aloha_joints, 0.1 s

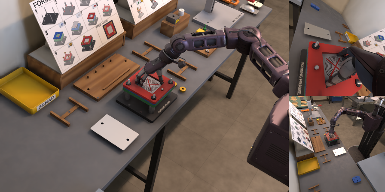R joints 98 36 -109 77 114 -43 -17, 592 -93 96, -7 4 -100, 64 77 -1, 81, tips 12 -6 104, 18 87 105, 3 98 103, -8 85 103, -15 27 56. Torso joints 567. Base. Camera 70 887 1080, 35 -63 -69, -81 -57 11
[1.708, 0.629, -1.900, 1.352, 1.988, -0.752, -0.292, 1.00, 0.012, -0.006, 0.104, 0.018, 0.087, 0.105, 0.003, 0.098, 0.103, -0.008, 0.085, 0.103, -0.015, 0.027, 0.056, 0.567, 0.000, 0.000, 0.000]

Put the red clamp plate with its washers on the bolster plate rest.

[1.705, 0.628, -1.894, 1.348, 1.995, -0.758, -0.306, 1.00, 0.014, -0.028, 0.094, 0.020, 0.090, 0.104, 0.012, 0.111, 0.096, -0.018, 0.099, 0.098, -0.015, 0.027, 0.056, 0.567, 0.000, 0.000, 0.001]
